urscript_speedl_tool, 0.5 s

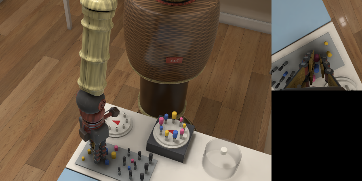R -118 1025 669, 0 100 0, -66 0 75, 14. Camera 1058, 1 73 69, 100 -1 0

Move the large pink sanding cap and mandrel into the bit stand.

speedl(in_tool([-0.048, -0.144, -0.089, 0.00, 0.00, 0.00]), a=5)
rq_move(255)
